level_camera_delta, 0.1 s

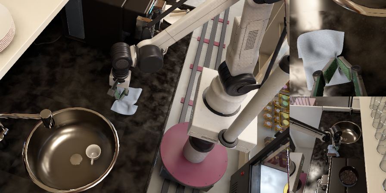R -9 904 643, 0 100 0, -99 0 15, 3. Base. Camera 1842, 9 81 58, 99 -11 0

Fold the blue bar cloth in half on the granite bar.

R524459496500500500497 B500500500
